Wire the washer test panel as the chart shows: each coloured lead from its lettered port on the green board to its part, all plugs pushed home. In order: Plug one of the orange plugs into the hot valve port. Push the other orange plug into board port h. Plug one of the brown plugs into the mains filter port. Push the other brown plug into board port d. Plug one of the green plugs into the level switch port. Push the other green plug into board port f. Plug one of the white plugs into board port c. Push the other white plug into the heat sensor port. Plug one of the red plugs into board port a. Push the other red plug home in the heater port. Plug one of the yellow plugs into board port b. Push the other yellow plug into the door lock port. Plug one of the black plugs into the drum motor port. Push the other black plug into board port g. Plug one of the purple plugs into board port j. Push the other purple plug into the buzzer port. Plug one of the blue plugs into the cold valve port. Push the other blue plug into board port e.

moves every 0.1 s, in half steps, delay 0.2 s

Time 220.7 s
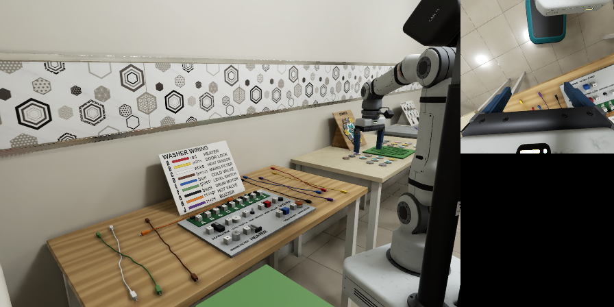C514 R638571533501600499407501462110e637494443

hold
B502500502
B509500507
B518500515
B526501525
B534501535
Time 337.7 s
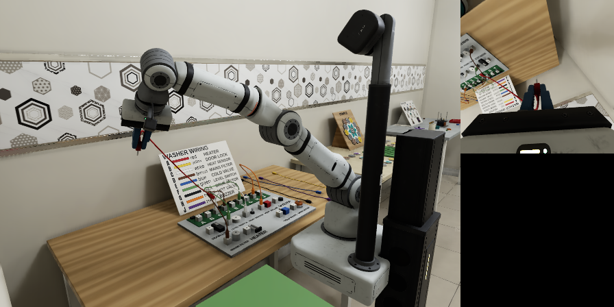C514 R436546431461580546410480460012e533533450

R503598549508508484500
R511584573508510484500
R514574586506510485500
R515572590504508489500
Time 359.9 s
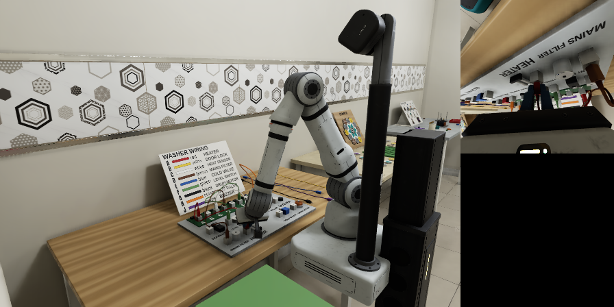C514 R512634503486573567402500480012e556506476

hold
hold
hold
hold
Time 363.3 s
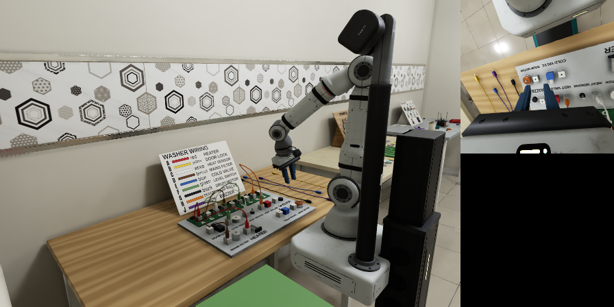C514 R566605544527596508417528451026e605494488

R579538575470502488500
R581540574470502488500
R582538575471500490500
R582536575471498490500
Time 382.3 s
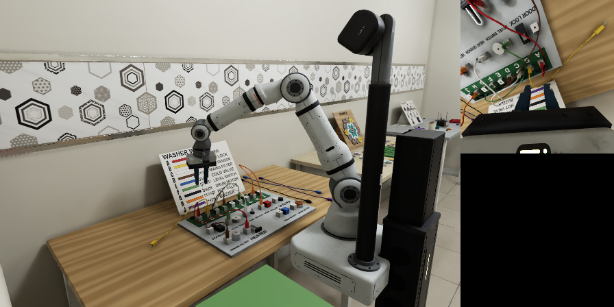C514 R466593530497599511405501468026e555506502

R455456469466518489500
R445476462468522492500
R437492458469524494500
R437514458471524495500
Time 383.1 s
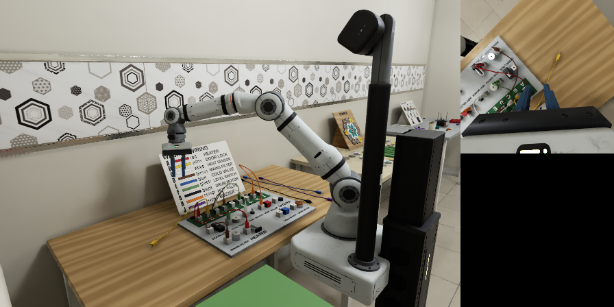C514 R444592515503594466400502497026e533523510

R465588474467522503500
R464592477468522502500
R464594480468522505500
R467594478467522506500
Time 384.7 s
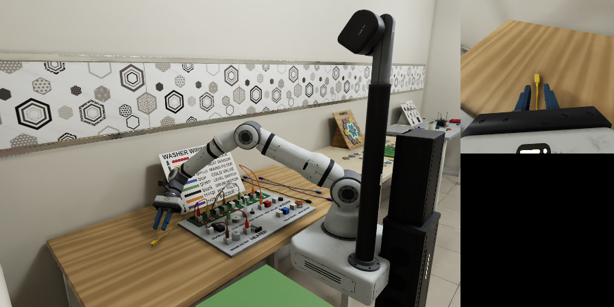C514 R426637499475563427406502534026e516549519

R488526466
R489522473500502500500
R492518483500502500500
R497512492
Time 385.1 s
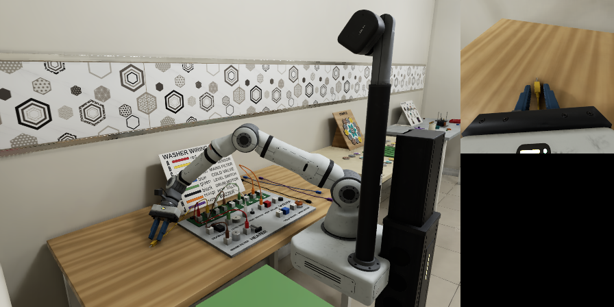C514 R424642492472563428407502537026e514551515

R499506498
hold
hold
R500502500500500500474
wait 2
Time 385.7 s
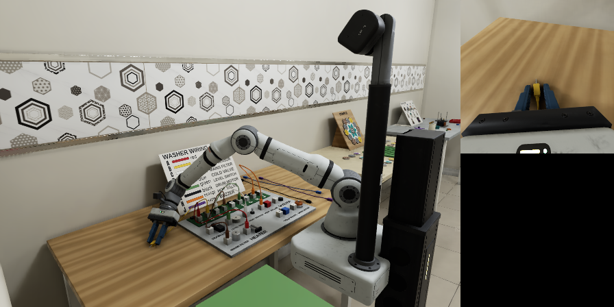C514 R423643492472563428407501537026e514552515

hold
hold
hold
hold
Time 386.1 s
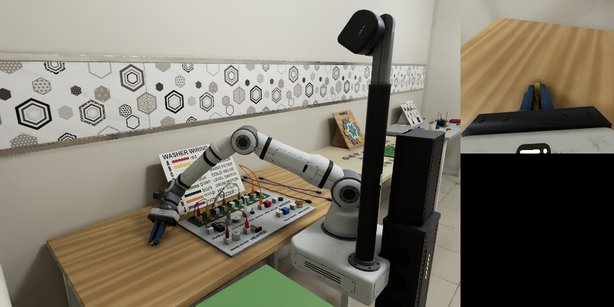C514 R423643492472563428407501537012e514552515

hold
R508476501506498498500
R515448503513496494500
R526424507521494491500
R537422511527492489500
R541420513531492488500
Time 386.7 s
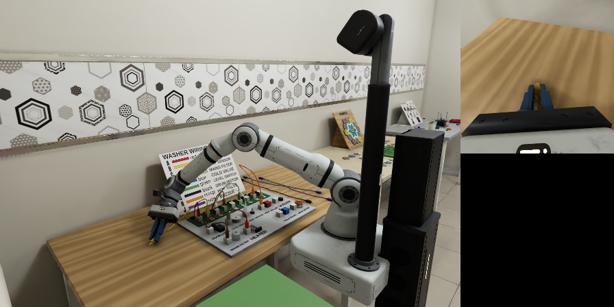C514 R426634492476570432406501535012e517544513

R546420510536490487500
R546422507537490489500
R547424508537490489500
R549424510537490489500
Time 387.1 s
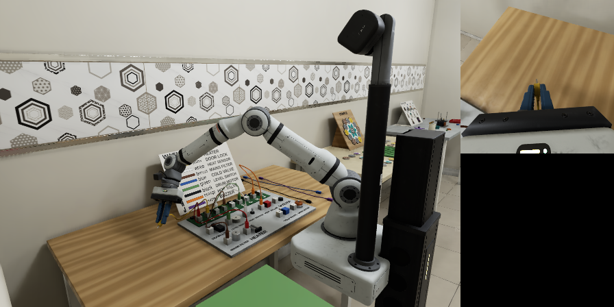C514 R435618495485585450405501530012e527529507

R548424513537490489500
R547424511535490490500
R547424514535490490500
R547428514537490491500
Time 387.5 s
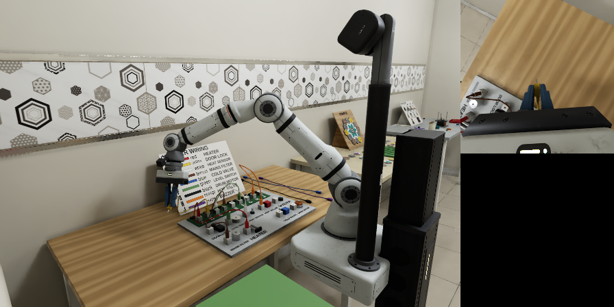C514 R445603497494596473403501523012e537518500

R550434514537490491500
R556450512537490491500
R560470514538490493500
R560500514538492493500
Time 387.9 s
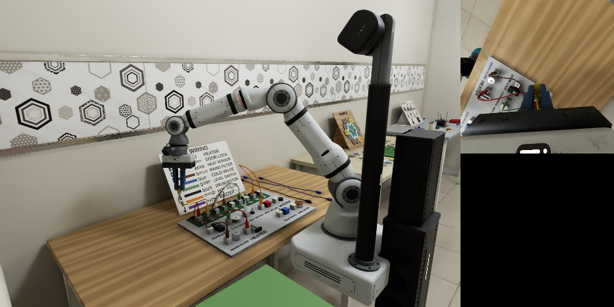C514 R454591499500600495402501518012e546510495

R556526512538492493500
R547554511539494495500
R537570509538494496500
R532582508538494496500
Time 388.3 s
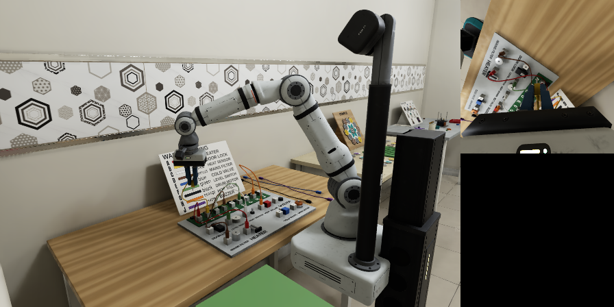C514 R466592502504598522401501512012e553506490

R528586506538494496500
R527588505539496497500
R525586503534496498500
R522582505527496499500
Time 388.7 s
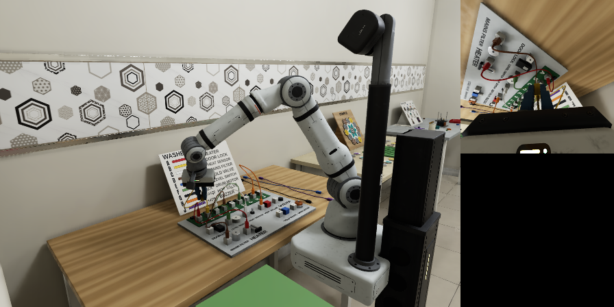C514 R472610504505588547400501508012e548510484

R515570506520498500500
R508548504
R503528500
hold
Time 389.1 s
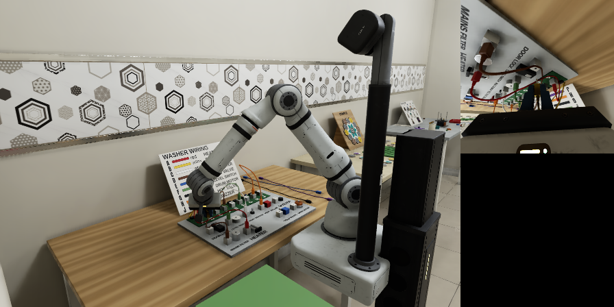C514 R476627505504577563400500507012e540516480

hold
hold
R500500500
R500504500
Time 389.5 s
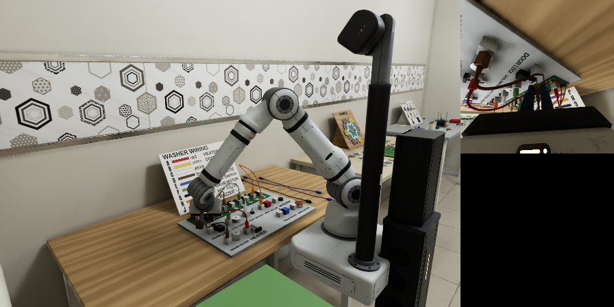C514 R476628505504578563400500507012e539516480

R498510501
R498512501
R500512500
R500512500
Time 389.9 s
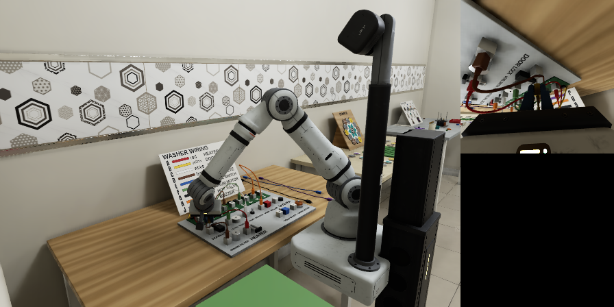C514 R476630505504578563400500507012e538517480

R500512500
R500510500
R500512500
R500512500
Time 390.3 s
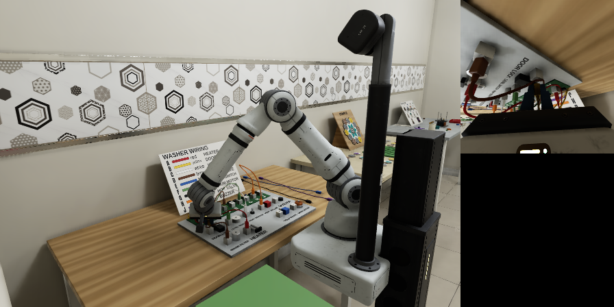C514 R476632505504578563400500507012e537518480

R500514500
R500514500
R500516500
R498518501499498498500
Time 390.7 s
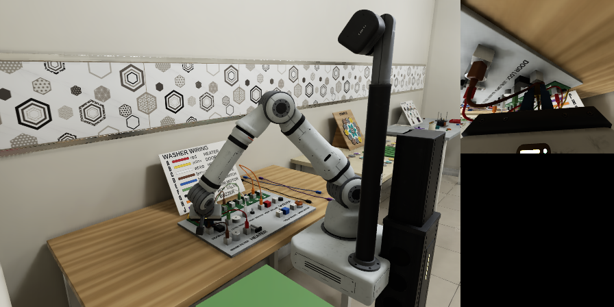C514 R476634505504577564400500507012e536519479

R498518501
R498520501
R498522501
R497502500500500500500
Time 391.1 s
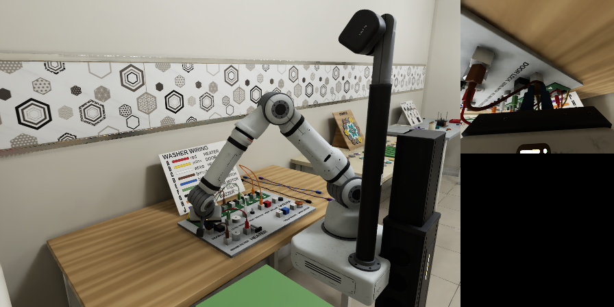C514 R476634505504576564400500506012e535520479

R498502501497500500500
hold
hold
hold
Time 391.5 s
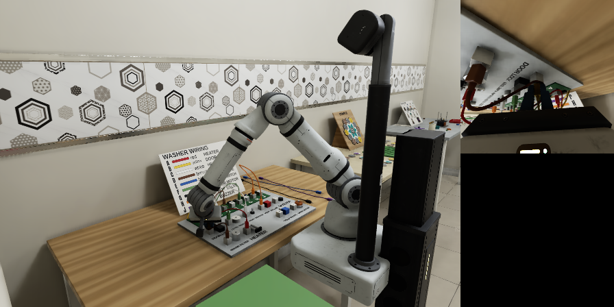C514 R476634505505577564400501506012e535520479

hold
hold
R498502501498500501500
R500500503498500501515
R500500503498500501514
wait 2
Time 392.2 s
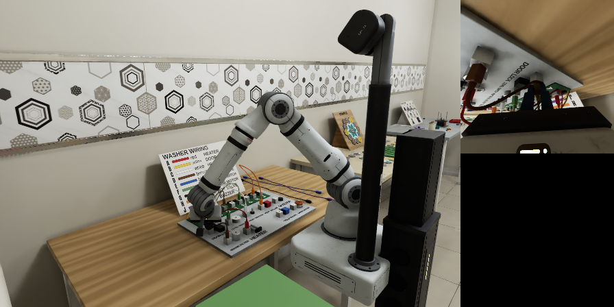C514 R476634505504578563400500506012e535520479

R500500500
hold
hold
hold
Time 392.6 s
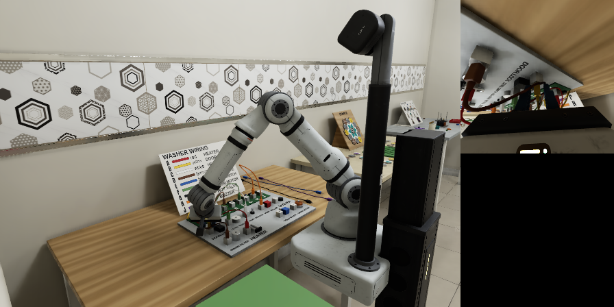C514 R476634505504578563400500506026e535520479

R501466489497498500500
R503432478494494499500
R504408476488488501500
R506404485484484500500
R508398494479480499500
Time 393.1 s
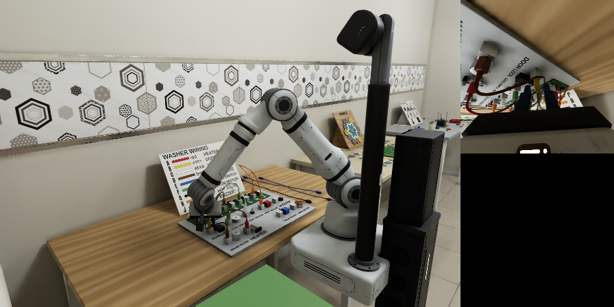C514 R476625502502579561400500503026e544513480

R512394496476478499500
R513392497475476497500
R516394500473476495500
R528402513472476494500
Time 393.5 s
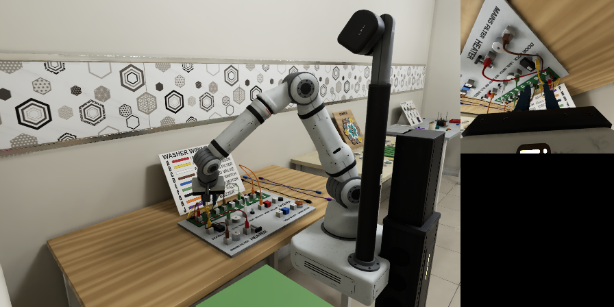C514 R478604501495588548401500488026e562502486

R544414529469478494500
R564444549471482492500
R576474565473488491500
R585494568476492489500
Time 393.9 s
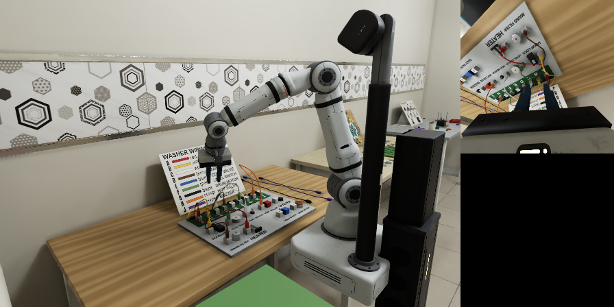C514 R488584506492597525404500471026e580496491

R586500570477492490500
R589502570478492492500
R590502572478494492500
R588504573479494489500
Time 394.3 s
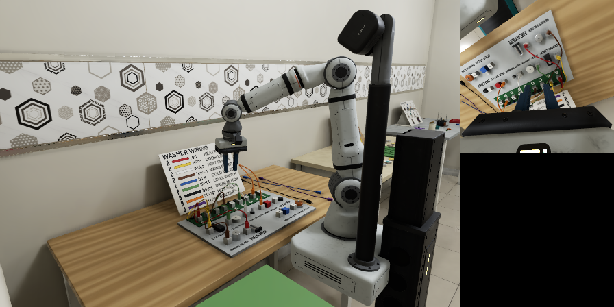C514 R503583519497600509406500465026e593494494

R585506573477494487500
R585506573479494489500
R590508572479494489500
R591508571480492488500
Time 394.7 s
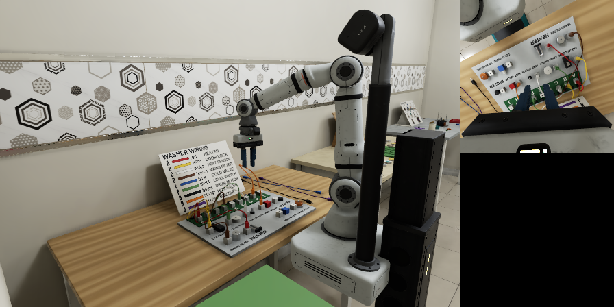C514 R521583534503600492408500461026e596494495

R590506572479492486500
R587506571479492486500
R586508570479494486500
R583524567478494485500
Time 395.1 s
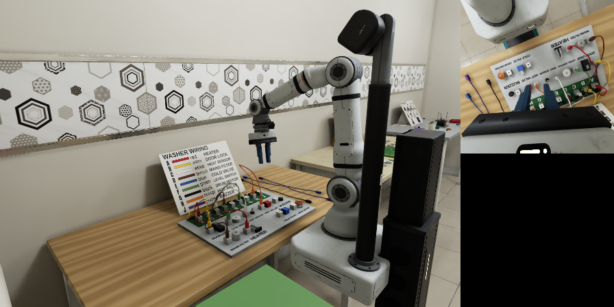C514 R540584548511597477410499457026e593495501

R579544565478492485500
R573566557478492485500
R567578549479494486500
R563586544480494485500
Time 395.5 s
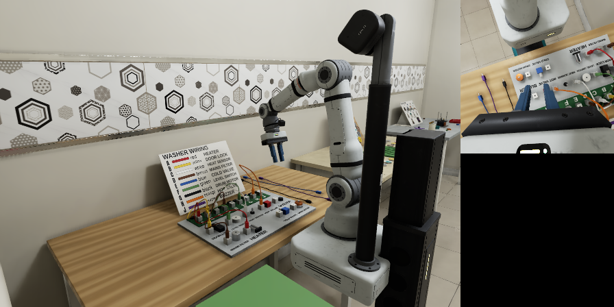C514 R557590562520590462412500452026e588498515

R559588545480494485500
R556588545480494485500
R556588545479494486500
R556588545479494486500
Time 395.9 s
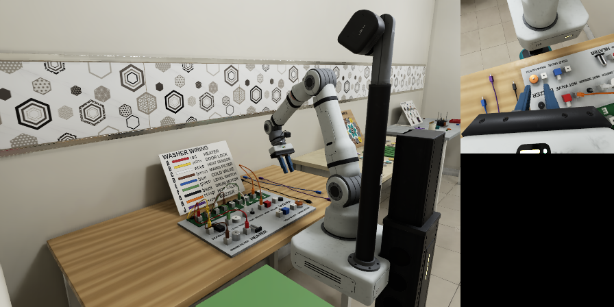C514 R571610573531580448414500449026e582506536

R556588545482494486500
R556584545482494486500
R551576542483494488500
R532548528490496490500
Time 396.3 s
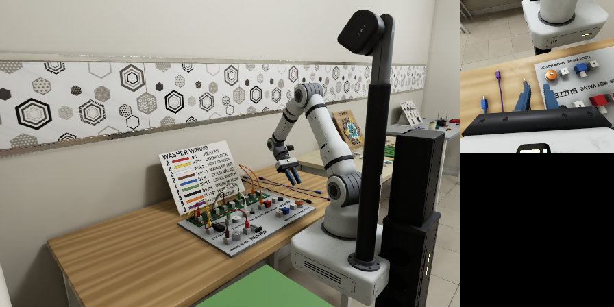C514 R582628582540568438416500446026e580522557

hold
R500500500
R499500498
hold
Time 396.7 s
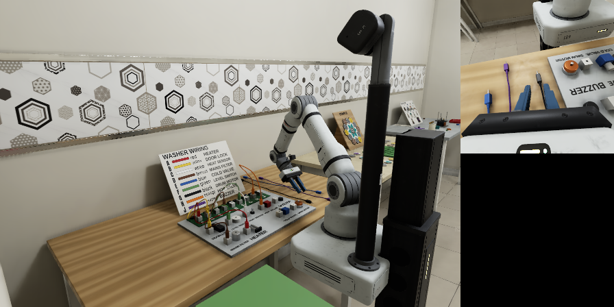C514 R586634585544563436417501444026e579528564

hold
R509512483500496500500
R517524466500494500500
R522528460500494500500
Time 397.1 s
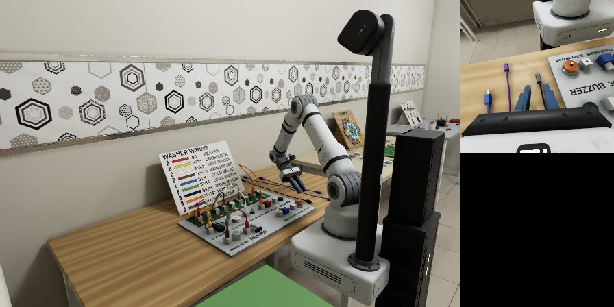C514 R587635584544563436418501443026e579528564

R518526465
R515524473501498502500
R512520480
R509516488
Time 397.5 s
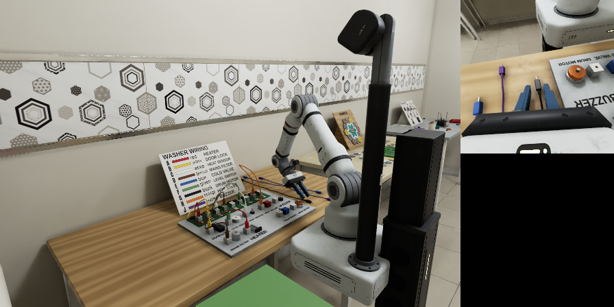C514 R591640578546563438419501441026e580528563

R505512493
hold
hold
R500504500500500500474
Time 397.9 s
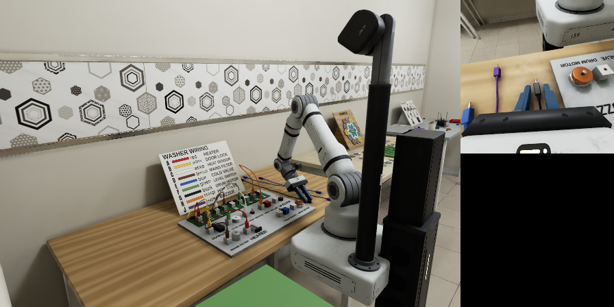C514 R592643575546563438419501441026e580528564

hold
hold
hold
hold
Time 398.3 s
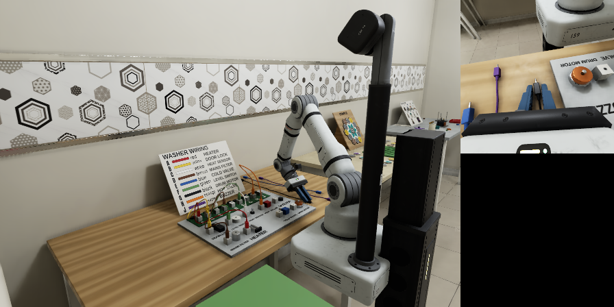C514 R592643576546563438419501441013e580528564

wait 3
R496478495507508505500
R495456494512516509500
R494450492519524511500
R494462492520528512500
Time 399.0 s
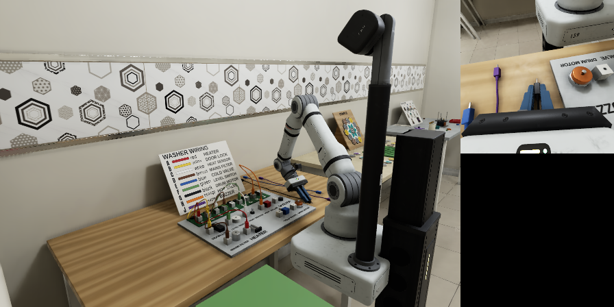C514 R591640575543566438417501444012e582523560

R492470493521530511500
R492472493523530510500
R491472495523530510500
R491472495525530509500
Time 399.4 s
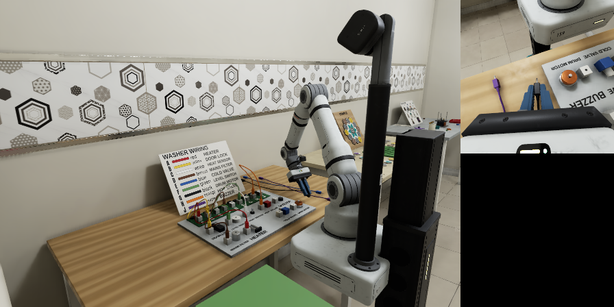C514 R590632573523579444407502464012e589513549

R492474493525530506500
R493474491524530504500
R493474491524530504500
R493474491525530503500
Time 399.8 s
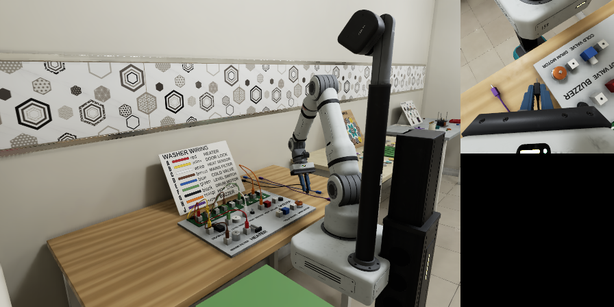C514 R588627572508589455401501485012e594505537

R493474491526530500500
R494474492526530500500
R491474492526530497500
R491476489525530496500
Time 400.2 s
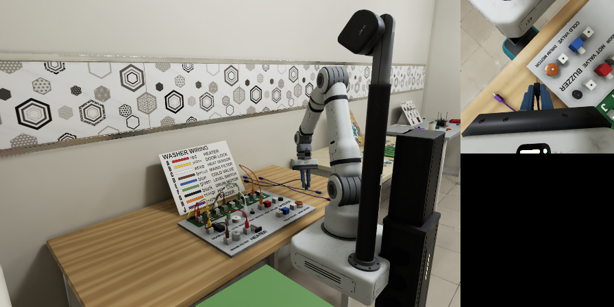C514 R586621570499596472400501507012e597499522

R487480487525528496500
R487486487525528496500
R485492484525530493500
R481496482524530491500
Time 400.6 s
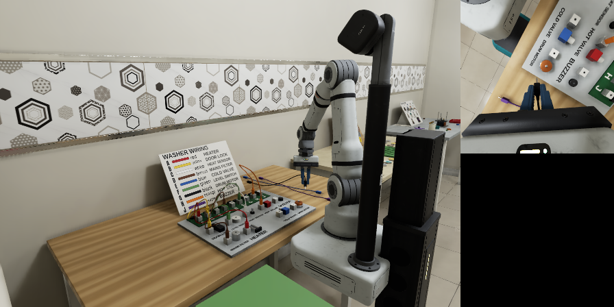C514 R584618568498599488403501526012e598495507

R480498481523530490500
R480500481523530490500
R480500481523530487500
R478500482522530485500
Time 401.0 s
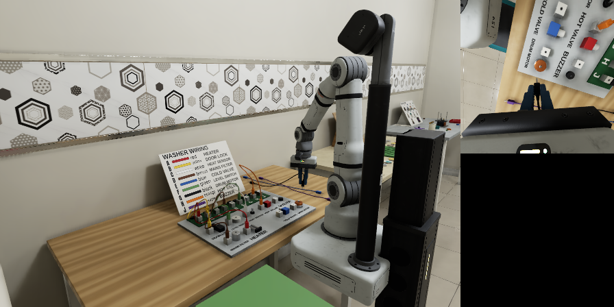C514 R580617564504600505411501546012e600494497

R478500482520530487500
R481500482520530487500
R481498482519530485500
R479500483516530482500
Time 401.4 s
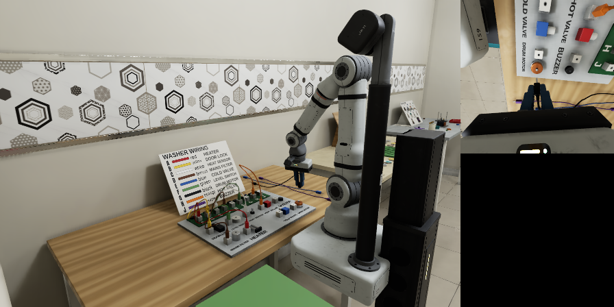C514 R575617560516597518423501564012e600494494

R479502483517530479500
R481504482517530479500
R482510481518528478500
R484522482517526476500
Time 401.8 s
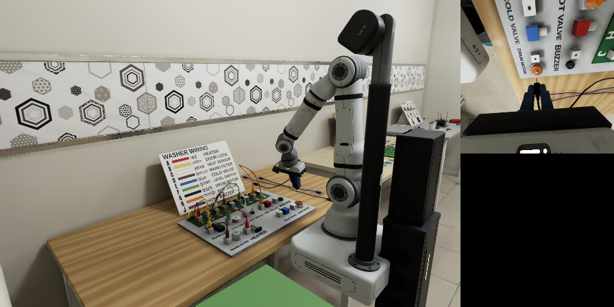C514 R571618557534591525438501579012e594494499

R486538486514522476500
R489548489511516479500
R494542492507510487500
R496526495
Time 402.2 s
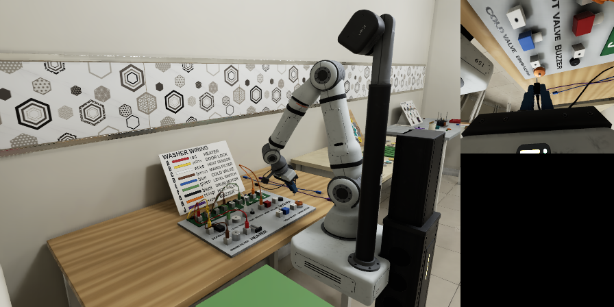C514 R568625553555579528454501589012e576499509

R499512498
hold
hold
hold
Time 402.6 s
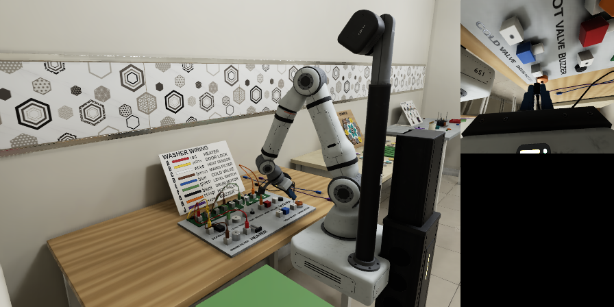C514 R567629553557577528456500590012e571501512

hold
R500502503
R500506503
R500508503
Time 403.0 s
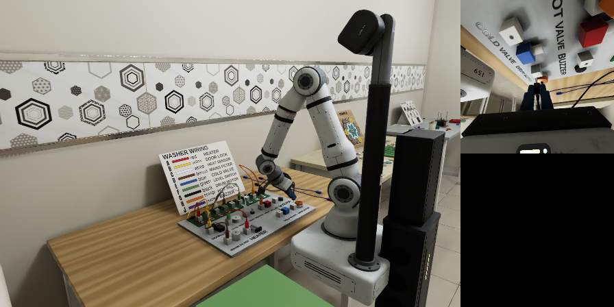C514 R567629553557578528456500590012e571501512

R498510501
R498510501
R498510501
R500510500
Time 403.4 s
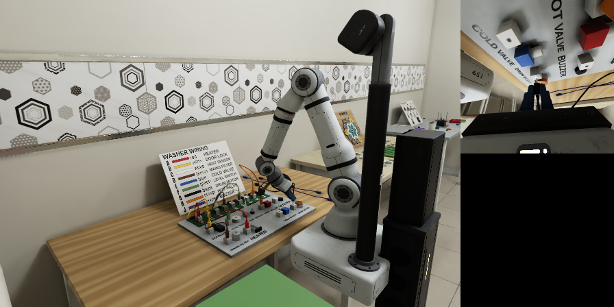C514 R567631553557577528456501590012e569502513

R500512500
R498514501
R498514501
R498514501
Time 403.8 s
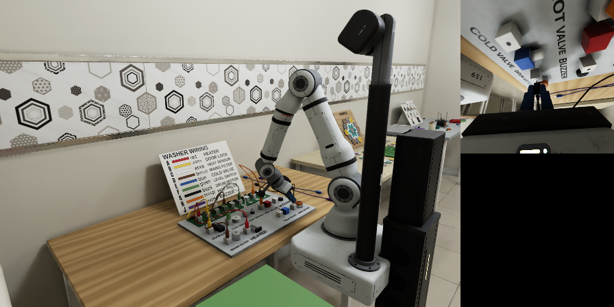C514 R567632553557577527456501590012e567503515

R497514502
R497516502
R497516502
hold
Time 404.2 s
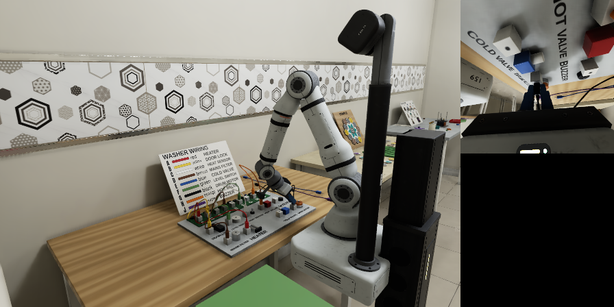C514 R567634553558576528456501590012e565504516

R498500501500500500500
R498500501500500503500
hold
hold
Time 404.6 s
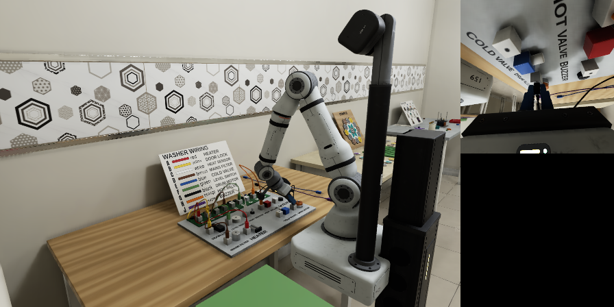C514 R567634553559576528456501590012e565504516

hold
hold
R498502501500498503500
hold
R497500502500500503515
